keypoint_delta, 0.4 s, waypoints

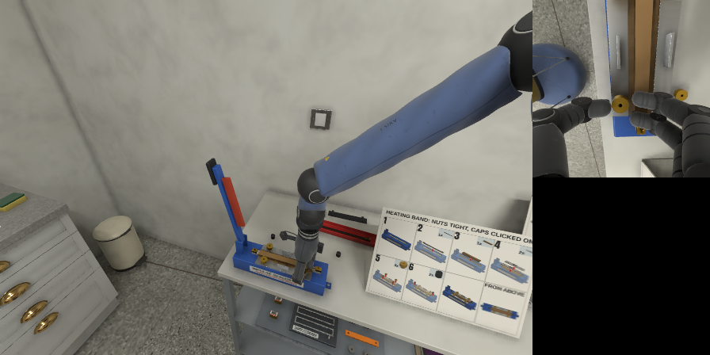R 122 672 468, 0 100 0, 43 -1 90, 25, tips 0 -25 159, 15 23 160, -15 23 160. Camera 755, 0 54 84, 100 0 0

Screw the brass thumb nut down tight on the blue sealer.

R500500500504500510495500490t500504500i500494500m500493500
